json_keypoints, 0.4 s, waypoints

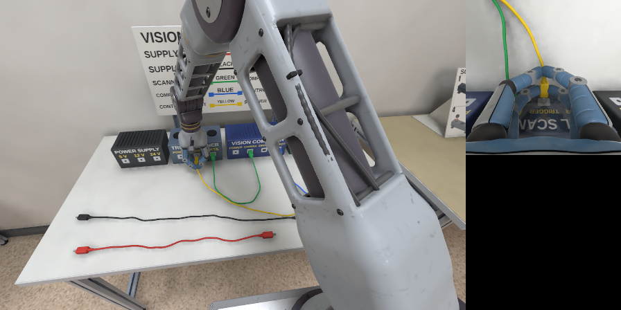R 802 252 888, -6 1 -100, -2 100 1, 0, tips 17 -6 147, 18 4 145, -18 14 145, -18 -12 145. Base. Head -7 43. Camera 291 180 1392, 73 -9 -68, -12 -99 0
{"arm": {"points": [809.1, 250.0, 1007.3, 802.7, 241.7, 887.4, 802.2, 261.7, 887.7], "thumb": [16.8, -6.0, 146.7], "index": [18.4, 3.9, 145.0], "middle": [-18.4, 13.6, 145.0], "ring": [-18.4, -11.5, 144.7]}, "base": [0.0, 0.0, 0.000], "head": [-0.122, 0.752]}

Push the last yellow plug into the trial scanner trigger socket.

{"arm": {"points": [822.4, 250.5, 1007.2, 816.2, 242.2, 887.2, 815.7, 262.2, 887.5], "thumb": [18.2, 26.2, 123.7], "index": [18.4, -36.6, 112.2], "middle": [-18.4, -26.5, 118.1], "ring": [-18.4, 27.3, 117.7]}, "base": [0.0, -0.1, 0.000], "head": [-0.123, 0.751]}
